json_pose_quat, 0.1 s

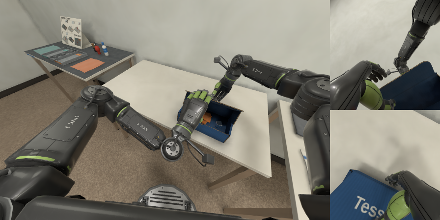R 602 -219 917, -45 48 -75, 68 -36 -64, 96, tips 16 -10 123, 21 106 124, 4 106 125, -12 107 122, -28 105 102. L 419 -123 1041, 79 -46 -41, -37 18 -91, 57, tips 15 -11 124, 21 -82 126, 4 -83 125, -13 -84 122, -28 -86 109. Base. Head 5 48. Camera 102 5 1353, 66 6 -75, 9 -100 0
{"right": {"position": [0.602, -0.219, 0.917], "rotation": [0.344, -0.819, -0.451, 0.087], "gripper": 0.096, "thumb": [0.016, -0.010, 0.123], "index": [0.021, 0.106, 0.124], "middle": [0.004, 0.106, 0.125], "ring": [-0.012, 0.107, 0.122], "little": [-0.028, 0.105, 0.102]}, "left": {"position": [0.419, -0.123, 1.041], "rotation": [0.263, -0.429, 0.723, -0.474], "gripper": 0.057, "thumb": [0.015, -0.011, 0.124], "index": [0.021, -0.082, 0.126], "middle": [0.004, -0.083, 0.125], "ring": [-0.013, -0.084, 0.122], "little": [-0.028, -0.086, 0.109]}, "base": [0.000, 0.000, 0.000], "head": [0.088, 0.839]}

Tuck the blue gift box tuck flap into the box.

{"right": {"position": [0.601, -0.219, 0.915], "rotation": [0.345, -0.819, -0.450, 0.090], "thumb": [0.015, -0.008, 0.123], "index": [0.020, 0.106, 0.124]}, "left": {"position": [0.418, -0.131, 1.043], "rotation": [0.267, -0.414, 0.731, -0.473], "thumb": [0.015, -0.011, 0.125]}}
